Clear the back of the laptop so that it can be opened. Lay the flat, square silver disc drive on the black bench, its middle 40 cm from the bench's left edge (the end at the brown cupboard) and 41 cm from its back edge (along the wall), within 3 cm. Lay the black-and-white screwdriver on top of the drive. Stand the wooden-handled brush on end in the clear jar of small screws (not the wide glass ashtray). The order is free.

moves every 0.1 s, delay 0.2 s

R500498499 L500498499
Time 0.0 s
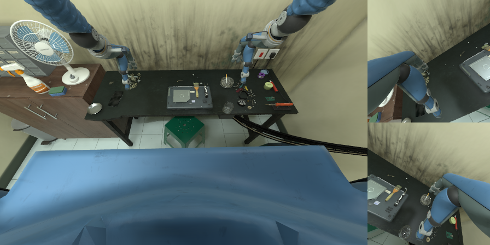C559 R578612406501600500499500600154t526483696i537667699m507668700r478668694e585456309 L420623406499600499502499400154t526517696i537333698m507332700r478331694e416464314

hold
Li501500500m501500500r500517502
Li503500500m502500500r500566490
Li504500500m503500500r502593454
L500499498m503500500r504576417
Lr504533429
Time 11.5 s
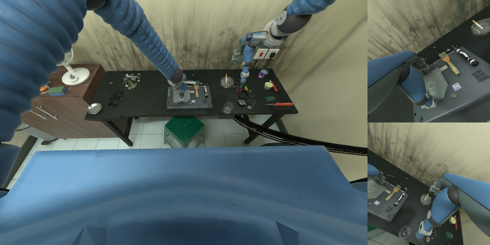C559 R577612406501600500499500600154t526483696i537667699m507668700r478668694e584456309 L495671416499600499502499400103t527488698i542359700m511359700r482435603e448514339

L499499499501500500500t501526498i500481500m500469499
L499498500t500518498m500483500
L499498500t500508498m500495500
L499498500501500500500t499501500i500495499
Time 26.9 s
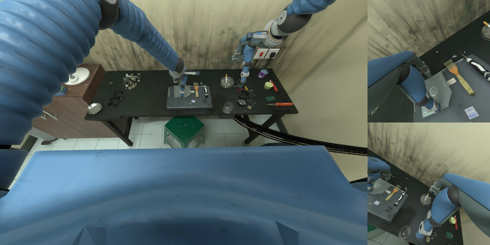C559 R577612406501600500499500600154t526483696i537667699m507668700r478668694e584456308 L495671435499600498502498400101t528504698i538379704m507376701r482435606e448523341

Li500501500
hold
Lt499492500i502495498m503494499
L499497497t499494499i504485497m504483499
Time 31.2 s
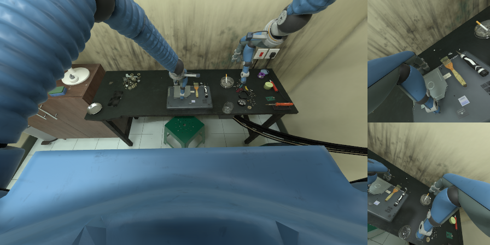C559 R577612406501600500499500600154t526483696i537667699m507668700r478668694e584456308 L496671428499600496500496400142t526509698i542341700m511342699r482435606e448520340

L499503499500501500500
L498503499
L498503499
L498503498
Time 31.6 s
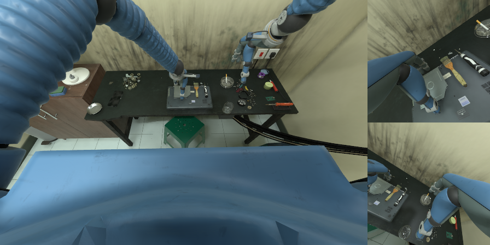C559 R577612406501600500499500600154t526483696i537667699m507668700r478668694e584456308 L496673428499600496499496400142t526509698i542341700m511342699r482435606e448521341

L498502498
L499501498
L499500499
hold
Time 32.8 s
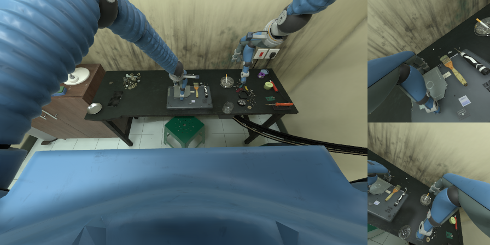C559 R577612406501600500499500600154t526483696i537667699m507668700r478668694e584456308 L496674429499600496499496400142t526509698i542341700m511342699r482435606e448523341

Li500504500m500506500
Lt500495500i500504500m500505500
Lt500495500m500505500
Lt500495500i500499500m500505500
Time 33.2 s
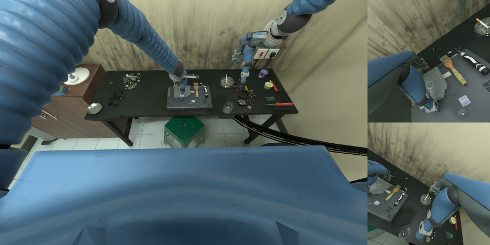C559 R577612406501600500499500600154t526483696i537667699m507668700r478668694e584456308 L496674429499600496499496400131t526505698i542347700m511349699r482435606e448523341

Lt500498500i500499500m500501500
Lt500495501i500501500m500502500r500500497
Li500503500r500500495
Lt500494501i500503500m500503500r500500495
Lr500500495
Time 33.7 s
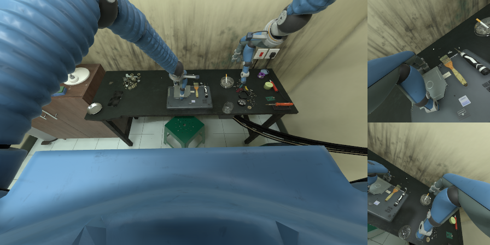C559 R577612406501600500499500600154t526483696i537667699m507668700r478668694e584456308 L496674429499600496499496400127t526502698i542348700m511351699r482435605e448523341

Lm500504500r500500495
Lr500499495
Lr500499496
Lr500499497
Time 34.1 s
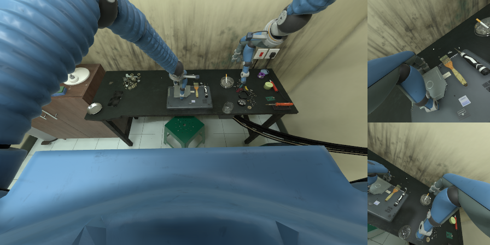C559 R577612406501600500499500600154t526483696i537667699m507668700r478668694e584456308 L496674429499600496499496400126t526502698i542349700m511351699r482435598e448523341

Li500502500r500498497
hold
hold
L498499499501500500500
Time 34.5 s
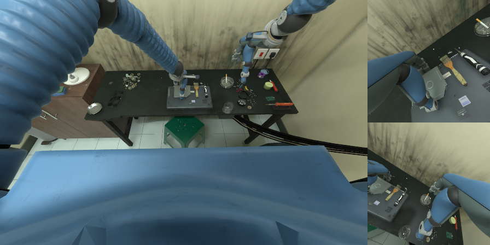C559 R577612406501600500499500600154t526483696i537667699m507668700r478668694e584456308 L496674429499600496499496400125t526502698i542350700m511351699r481433593e448523341

L497499500
L497499502501501500500
L495499504
L494499505501502500500
L492499505501503500500t500494500
L491499503501505500500
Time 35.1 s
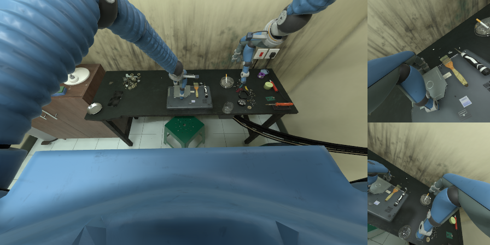C559 R577612406501600500499500600154t526483696i537667699m507668700r478668694e584456308 L495674430499600496498496400125t527502698i542351700m511352699r481432593e447524341

L489499502501506500500
L489499501501507500500t499493501i500502500m500504500
L488499500501507500500
L489499499501507500500
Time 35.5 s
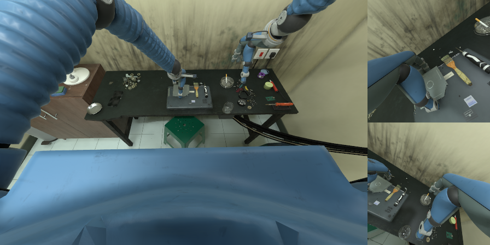C559 R577612406501600500499500600154t526483696i537667699m507668700r478668694e584456308 L493674431498600496493496400124t528501698i542350700m511352699r481432593e444524342

L488499499501507500500
L487499499501507500500
L486499499500507500500t497494500
L486499499500507499500
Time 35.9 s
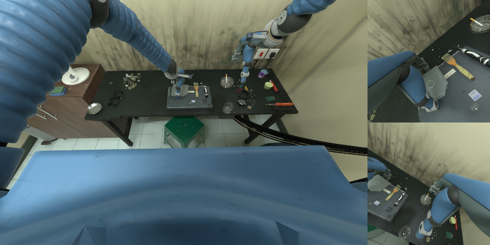C559 R578612406501600500499500600154t526483696i537667699m507668700r478668694e585456308 L490674432498600496485496401124t528501698i542350699m512352699r481432593e440523342

L486500499501507499500
L485500499501507500500
L487500499501507500500
L487499499500507500500
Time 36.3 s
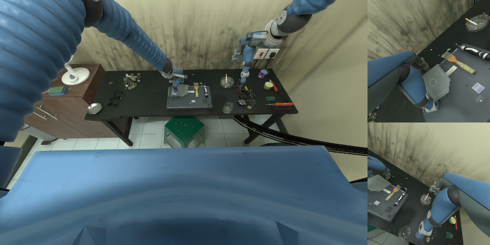C559 R577612406501600500499500600154t526483696i537667699m507668700r478668694e584456308 L486674432498600496476496403124t527501697i542350699m511353699r481432593e436523343

L487499499501507500500
L487499499501507500500
L487500499501507500500
L488500499500507499500
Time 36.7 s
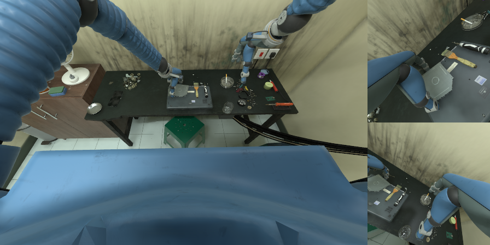C559 R578612406501600500499500600154t526483696i537667699m507668700r478668694e585456308 L483674433497600496468495405124t527501697i542350699m511353699r481432593e433523343

L487500499501507500500
L487501500501507500500
L488500500501507500500
L487500500501507500500
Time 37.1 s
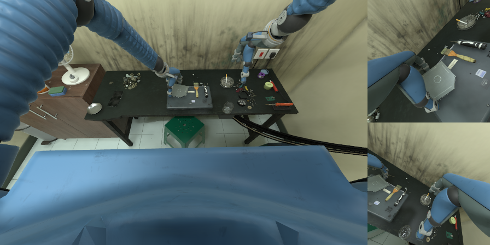C559 R578612406501600500499500600154t526483696i537667699m507668700r478668694e585456308 L480674433497600496459495409124t527501697i542350699m512353699r481432593e432523343

L488499500501507500500
L489499501501506500500
L491499501501505500500
L492499500501503500500
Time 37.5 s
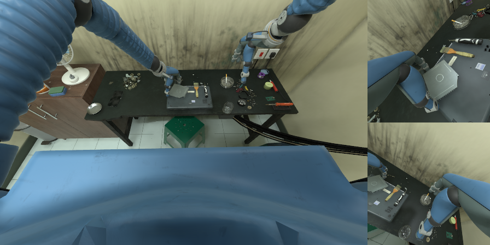C559 R578612406501600500499500600154t526483696i537667699m507668700r478668694e585456308 L477674433497600497453496412124t527501697i542350699m512353699r481432593e431523343

L493499499
Lt500492501i500505501m500504500
Lt502495500i500504500m500504500
Lt502496500i500504500
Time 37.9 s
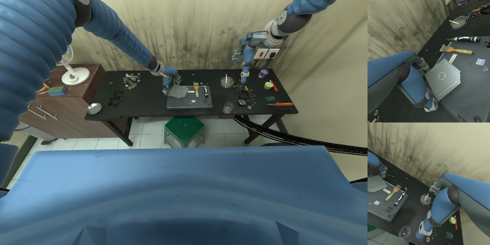C559 R578612406501600500499500600154t526483696i537667699m507668700r478668694e585456308 L474674434496600497449496414116t525496698i542352700m511355699r481432593e430523343

Lt501497500i500503500m500503500
Lt500496500i500504500m500504500
Li500504500
L499498497t500496500i500504500m500503500
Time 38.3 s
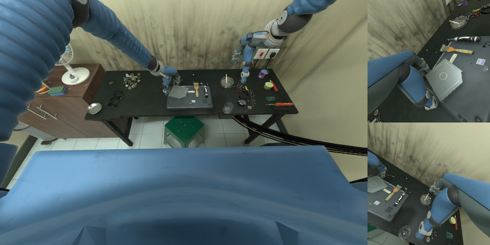C559 R578612406501600500499500600154t526483696i537667699m507668700r478668694e585456308 L475674434497600498449496414107t526491698i542356700m511360699r481432593e430523343

Lt500496500i500504500m500504500
Lt500496500i500504500
Lt500496500i500504500m500504500
Lt500496500i500504500m500504500
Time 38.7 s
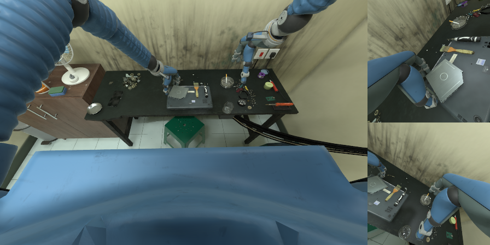C559 R578612406501600500499500600154t526483696i537667699m507668700r478668694e585456308 L475674434497600498449496414097t526486698i542361700m511364699r481432593e430523343

Li500504500
Lt500497500i500504500m500503500
Lt500497500i500504500m500503500
Li500504500
